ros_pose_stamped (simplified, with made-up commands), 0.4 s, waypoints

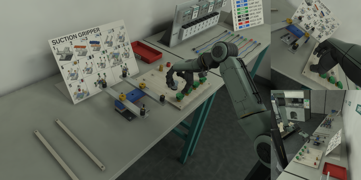R 138 -469 105, 1 -5 -100, 43 -90 5, 45, tips 19 24 148, 31 89 150, 8 89 150, -13 49 78. Base. Camera 611 143 669, -32 -71 -62, -93 36 6
pose: {position: {x: 0.1375, y: -0.4690, z: 0.1046}, orientation: {x: 0.976, y: 0.218, z: 0.002, w: 0.027}}
gripper: {position: 0.0450}
thumb: {thumb_x: 0.0192, thumb_y: 0.0245, thumb_z: 0.1485}
index: {index_x: 0.0310, index_y: 0.0888, index_z: 0.1498}
middle: {middle_x: 0.0081, middle_y: 0.0885, middle_z: 0.1498}
ring: {ring_x: -0.0131, ring_y: 0.0487, ring_z: 0.0776}
base: {forward: 0.0000, left: 0.0000, turn_left: 0.000}

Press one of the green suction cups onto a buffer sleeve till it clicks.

pose: {position: {x: 0.1005, y: -0.4848, z: 0.0578}, orientation: {x: 0.976, y: 0.213, z: -0.007, w: 0.033}}
gripper: {position: 0.0491}
thumb: {thumb_x: 0.0193, thumb_y: 0.0223, thumb_z: 0.1483}
index: {index_x: 0.0310, index_y: 0.0905, index_z: 0.1496}
middle: {middle_x: 0.0084, middle_y: 0.0902, middle_z: 0.1495}
ring: {ring_x: -0.0132, ring_y: 0.0485, ring_z: 0.0791}
